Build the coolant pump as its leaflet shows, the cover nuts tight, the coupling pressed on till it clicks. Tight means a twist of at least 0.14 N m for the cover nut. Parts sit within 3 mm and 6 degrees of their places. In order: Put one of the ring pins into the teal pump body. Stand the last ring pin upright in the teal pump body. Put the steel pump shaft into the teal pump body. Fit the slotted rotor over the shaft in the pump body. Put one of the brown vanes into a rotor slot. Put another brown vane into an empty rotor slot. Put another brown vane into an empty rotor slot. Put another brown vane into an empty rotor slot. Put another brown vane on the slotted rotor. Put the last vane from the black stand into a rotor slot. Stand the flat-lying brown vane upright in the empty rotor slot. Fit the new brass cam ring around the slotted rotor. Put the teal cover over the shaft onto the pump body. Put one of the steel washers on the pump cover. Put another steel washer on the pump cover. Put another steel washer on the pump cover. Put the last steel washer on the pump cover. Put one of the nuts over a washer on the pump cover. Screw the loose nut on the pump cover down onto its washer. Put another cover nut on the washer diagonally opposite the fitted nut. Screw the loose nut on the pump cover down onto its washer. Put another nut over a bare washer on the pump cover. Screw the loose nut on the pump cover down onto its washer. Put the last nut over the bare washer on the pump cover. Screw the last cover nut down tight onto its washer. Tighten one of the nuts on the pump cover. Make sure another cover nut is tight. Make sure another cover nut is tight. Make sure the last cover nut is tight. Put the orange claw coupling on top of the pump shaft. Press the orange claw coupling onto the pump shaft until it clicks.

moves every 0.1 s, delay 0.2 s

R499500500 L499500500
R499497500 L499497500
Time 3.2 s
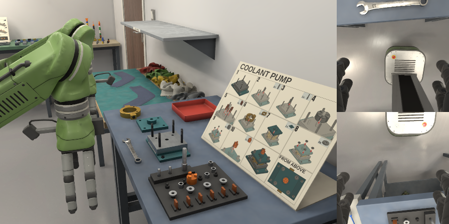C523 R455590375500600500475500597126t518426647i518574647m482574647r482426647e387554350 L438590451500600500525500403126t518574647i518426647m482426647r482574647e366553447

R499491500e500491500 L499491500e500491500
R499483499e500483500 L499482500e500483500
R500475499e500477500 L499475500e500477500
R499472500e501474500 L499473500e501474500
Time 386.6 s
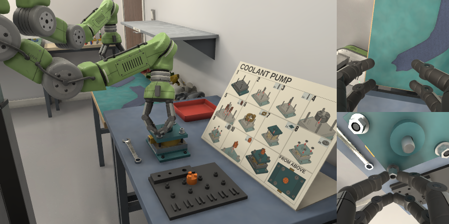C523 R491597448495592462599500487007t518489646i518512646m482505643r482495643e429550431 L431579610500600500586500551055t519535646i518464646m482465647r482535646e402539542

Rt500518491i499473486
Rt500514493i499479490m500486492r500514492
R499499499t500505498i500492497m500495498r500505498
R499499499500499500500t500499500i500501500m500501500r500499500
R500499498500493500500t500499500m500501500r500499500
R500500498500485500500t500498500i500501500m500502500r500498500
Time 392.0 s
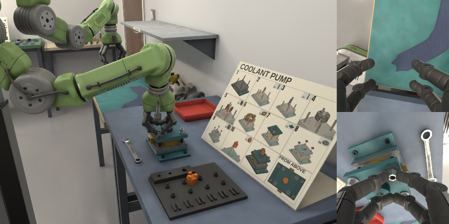C523 R493597455506593536402500518007t518488646i518512645m482505643r482495643e413556417 L431579610500600500586500551055t519535646i518464646m482465647r482535646e402539542

R503500495500558499500t500512495i500484493m500491496r500510496
R502500494500557499500r500509496
R501500494500557499500t500511495i500484493m500492496r500508496
R501500494500557500500i500485493r500508496
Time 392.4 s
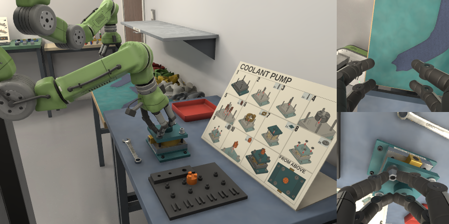C523 R495598453531593520447500585008t518489646i518512646m482506643r482494643e405558415 L431579610500600500586500551055t519535646i518464646m482465647r482535646e402539542

R500500494500557500500t500509496i500485494m500493497r500507497
R499500494500557500500i500486494m500494497r500506497
R498499494500557499500
R497499494500557500500
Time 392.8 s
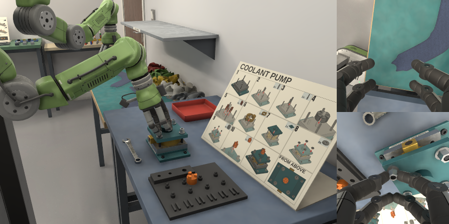C523 R495598450536593490525500597008t518489646i518513646m482506643r482494643e410558419 L431579610500600500586500551055t519535646i518464646m482465647r482535646e402539542

R496500495500557500500
R496500496500558500500
R495499497500558500500
R495499498500553500500
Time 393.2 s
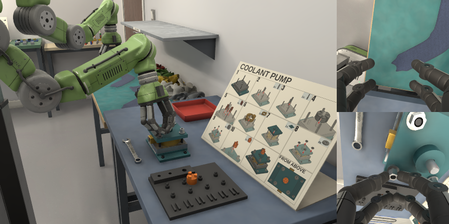C523 R493598448518593467588500547008t518489646i518513646m482506643r482494643e421555427 L431579610500600500586500551055t519535646i518464646m482465647r482535646e402539542

R497500498501534500500i500484494m500492497r500508497
hold
R499499498501502501500t500511496i500486494
R499499498500500501500
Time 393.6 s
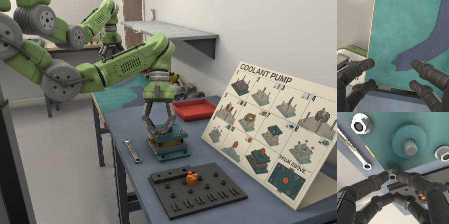C523 R492598448496593463599499488008t518488646i518511645m482506643r482494643e429551431 L431579610500600500586500551055t519535646i518464646m482465647r482535646e402539542

hold
Rt500509496i500488495m500494497r500506497
R499498498t500507497i500491496m500496498r500504498 L499497498
R499498498500499500500t500502499i500497499m500499499r500501499 L499497498
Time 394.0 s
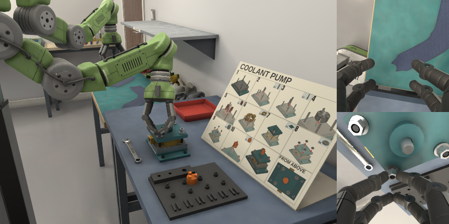C523 R491597448495593463599500488008t518488647i518512646m482506644r482494644e429551431 L431579610500600500586500551055t519535646i518464646m482465647r482535646e402539542

R500499498500497500500t500499500i500501500m500501500r500499500
R500499498500493500500t500499500i500501500m500501500r500499500e497498499
R500499499501487500500t500499500i500502500m500502500r500498500
R501499499501476500500t500498500i500502500m500502500r500498500
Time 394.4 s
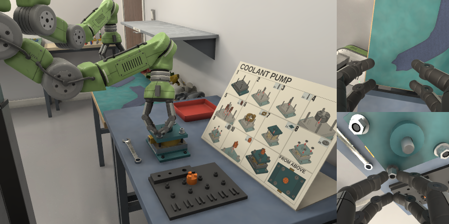C523 R492597448496593462600500491011t518486647i518513646m482507644r482493644e429551430 L431579610500600500586500551055t519535646i518464646m482465647r482535646e402539542

R502500499500465500500t500497500i500503500m500503500r500497500
R503500501500454500500m500503500r500497500
R503500501500447500500m500505501r500495501
R503499502500443499500i500501500m500506502r500494502
